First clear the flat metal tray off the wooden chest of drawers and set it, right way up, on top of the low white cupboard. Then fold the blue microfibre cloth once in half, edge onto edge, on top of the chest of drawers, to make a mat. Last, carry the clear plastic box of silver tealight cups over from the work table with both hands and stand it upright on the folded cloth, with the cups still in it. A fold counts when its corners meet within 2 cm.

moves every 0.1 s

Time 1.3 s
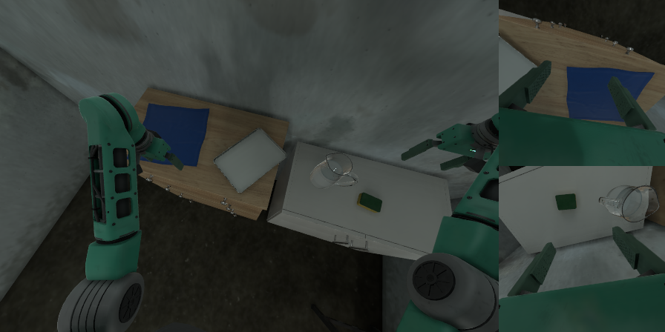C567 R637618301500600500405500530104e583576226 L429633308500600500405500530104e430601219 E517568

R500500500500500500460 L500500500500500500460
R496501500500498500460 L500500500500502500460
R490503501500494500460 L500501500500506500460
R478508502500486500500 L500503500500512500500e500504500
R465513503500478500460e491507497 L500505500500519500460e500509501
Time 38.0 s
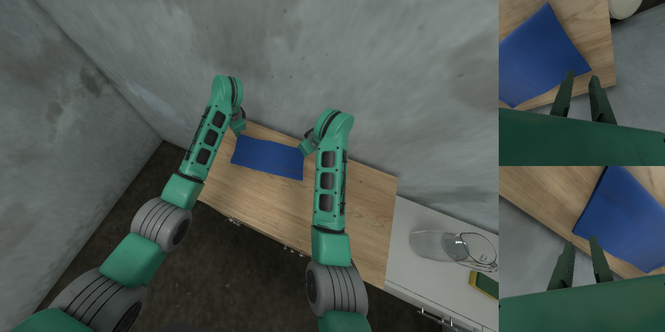C567 R560651329506597523414517451026e547609222 L488651350503599512449491586026e451603256 E517568

R500497499500496498500 L500498499502504501500
R501494497501490496500 L500495497504511502500
R501489494502482492500 L501489495507521505500
R501486492502475489500 L501484493510529507500
R501481491503469486500 L502481492513534508500
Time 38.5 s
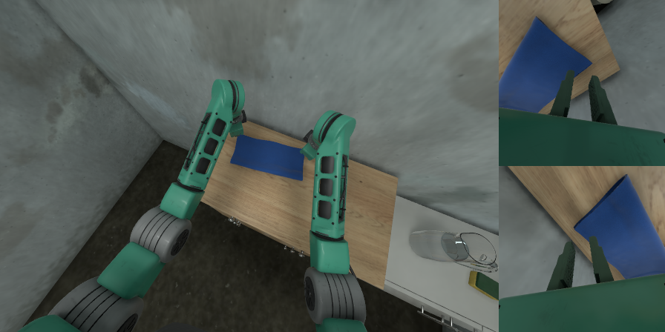C567 R561645326511595528435528430026e546611218 L489645348501597523481478596026e450606251 E517568

R501480490504467485500 L503481491513536508500
R501479490504466485500 L504479491514538508500
R501479491503466485500 L504479491514538508500
R500479491503466485500 L505479491514538509500
R500480491503467484500 L506479491513537510500
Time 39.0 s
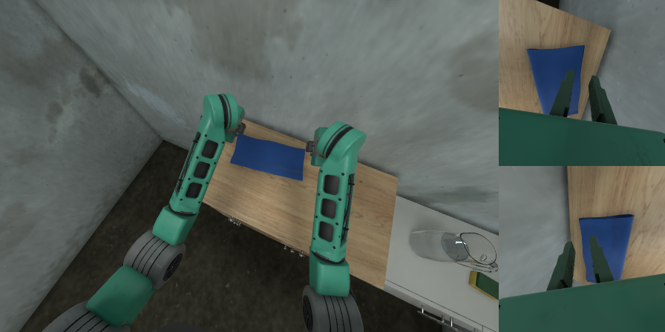C567 R561635321515589542496543410026e545615208 L491635343510590543547458577026e446612238 E517568

R501479490503468481500 L505478490513536513500
R502478490502468477500 L503478490514534517500
R502478490501468474500e498503489 L502479489515532520500e494501479
R501478490501468474500e498504493 L503479490516531520500e493500479
R501478490502468474500 L503477491516532521500
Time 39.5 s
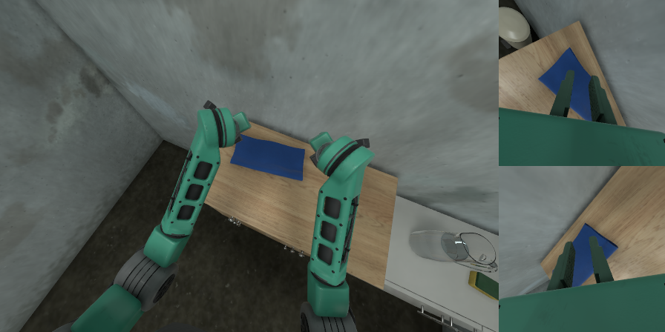C567 R562623316522580555562532428026e544618200 L493623338514580559592467523026e442613228 E517568

R500478490502468474500 L504478489515532521500
R500479490501469475500 L504478489515531520500
R500479492501472477500 L504480491514528518500
R500486494501479483500 L503485493510521514500
R500490496501487489500 L503491495506513509500
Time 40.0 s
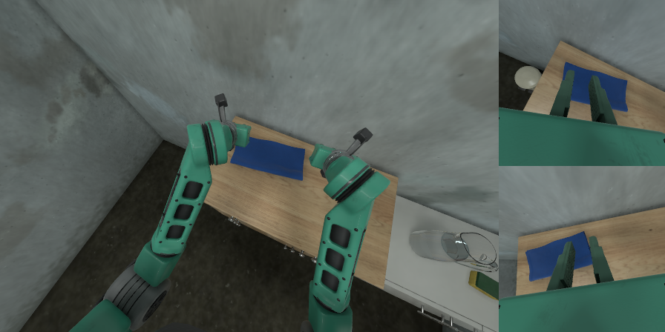C567 R561614312522570568594502467026e543620190 L494613333520571568596498473026e438614220 E517568

R500496499500494495500 L502496498503506504500
hold
R500500500 L500500500
hold
hold
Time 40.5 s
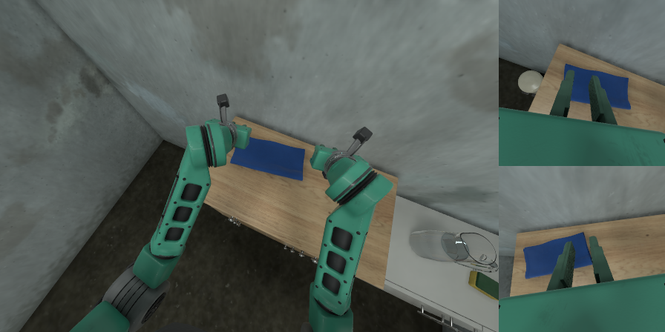C567 R561613311522570568595500470026e543620189 L495613332521570568596500470026e438614219 E517568

E492495
E468482
E436464
E407447
E393439
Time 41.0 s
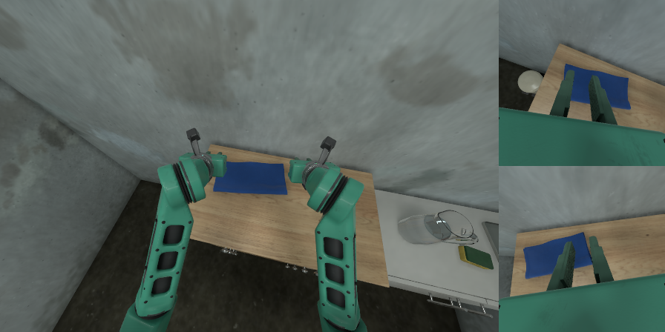C558 R539615322502570572600500497026e555623199 L469615324501570572600500498026e445617199 E501559

E400443
E427459
hold
hold
hold
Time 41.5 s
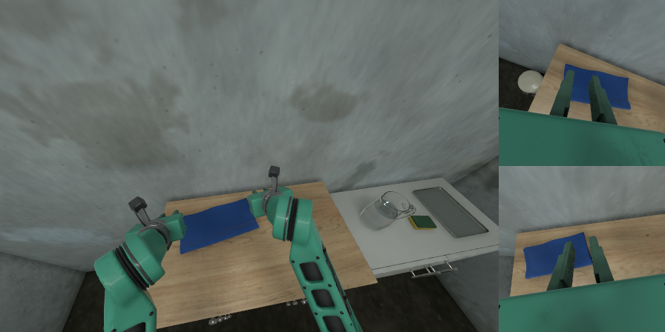C548 R509618326480570569596500528026e563626215 L442618307479570568596500529026e458620181 E483549

hold
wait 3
B499499499
B497496496
L500500500 B494493491
B490489486
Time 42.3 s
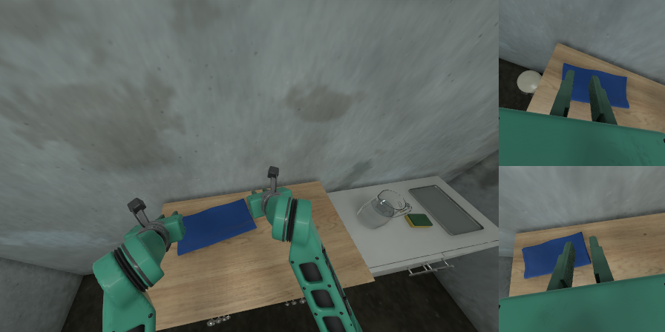C548 R509618326480570569596500528026e563626215 L442618306479570568596500529026e459620180 E483549

B487485481
B483481476
B480478471
B477475467
B474472463
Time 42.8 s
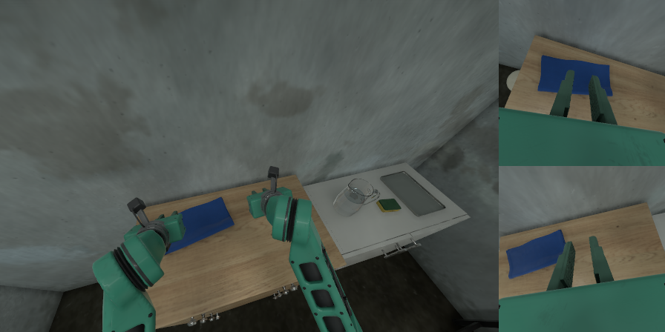C548 R509618326480570569596500528026e563626215 L442618306479570568596500529026e458620181 E483549

B471468459
B468465455
B465463452
B462461448
B460458444
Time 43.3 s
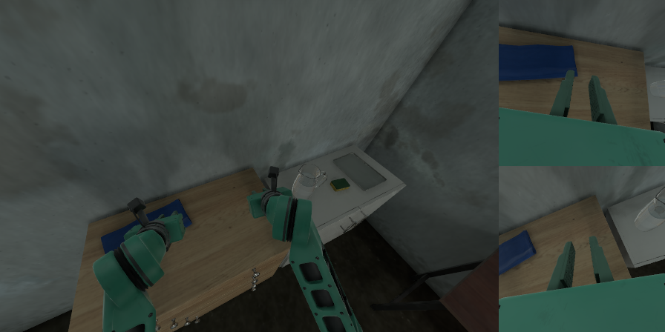C548 R509618326480570569596500528026e563626215 L442618307479570568596500529026e459620180 E483549

B458456441
B455453438
B454452437
B453451435
B451449432
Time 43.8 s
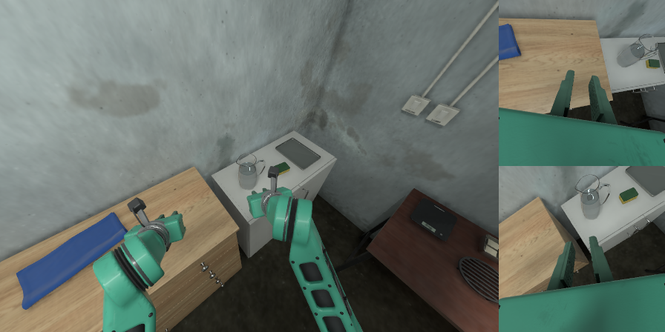C548 R509618326480570569596500528026e563626215 L442618307479570568596500529026e458620180 E483549

B449448430
B448447430
B448447429
B447447428
B447446427
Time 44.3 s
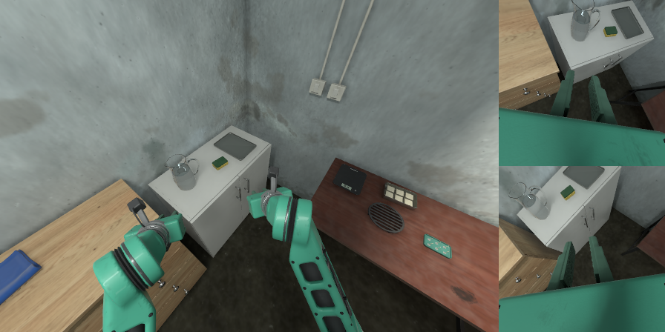C548 R509618326480570569596500528026e563626215 L442618307479570568596500529026e458620180 E483549

B448446428
B448447429
B449448431
B449448431
B451450433
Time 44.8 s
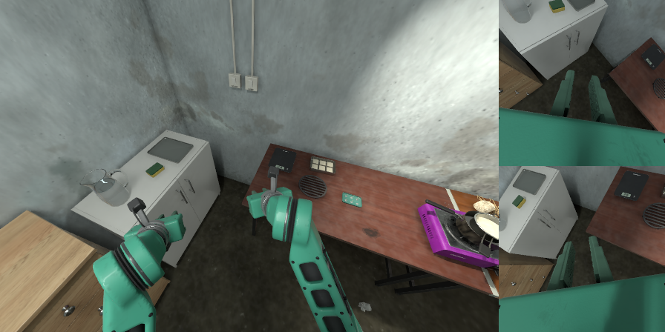C548 R509618326480570569596500528026e563626215 L442618306479570568596500529026e458620181 E483549

B452451434
B454452436
B456454438
B458456441
B460458444
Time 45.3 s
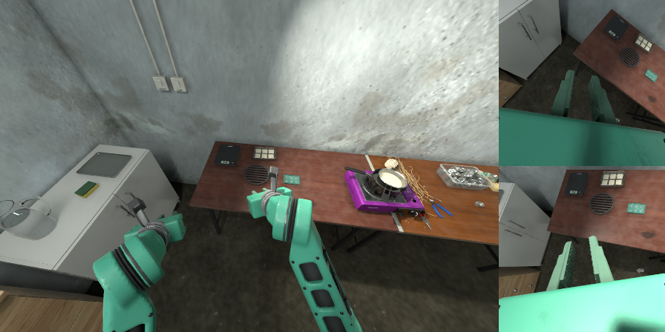C548 R509618326480570569596500528026e563626215 L442618306479570568596500529026e458620181 E483549

B463460448
B465462451
B468466455
B471469459
B474472463
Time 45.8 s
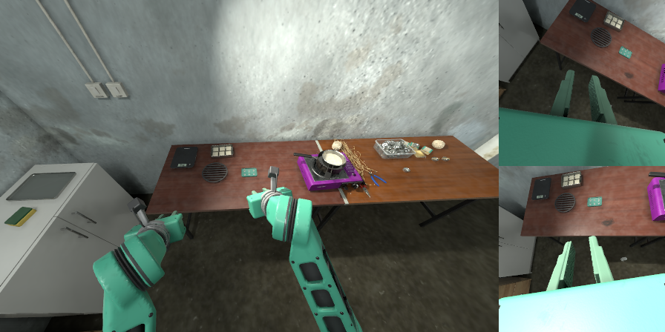C548 R509618326480570569596500528026e563626215 L442618306479570568596500529026e458620181 E483549

B477475467
B480478472
B483481477
B487485481
B490489485
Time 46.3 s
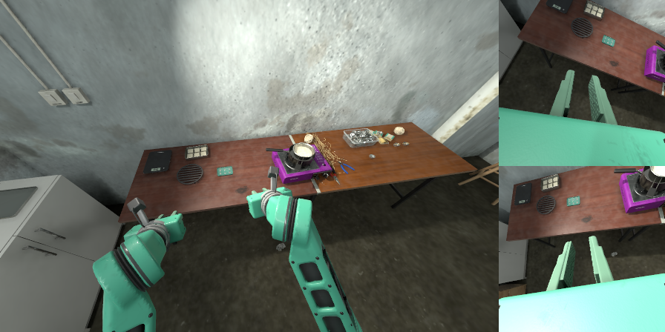C548 R509618326480570569596500528026e563626215 L442618306479570568596500529026e458620181 E483549

B494493491
B497496496
hold
hold
hold
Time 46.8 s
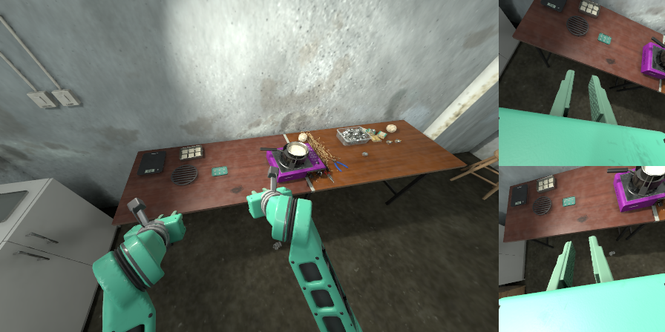C548 R509618326480570569596500528026e563626215 L442618306479570568596500529026e458620180 E483549

B500498500
B501495499
B503491499
B504487499
B505482499
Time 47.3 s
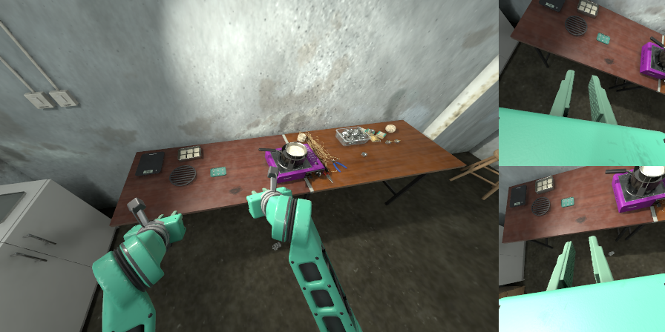C548 R509618326480570569596500528026e563626215 L442618306479570568596500529026e459620180 E483549

B506478499
B508474499
B509470499
B510466498
B511463498
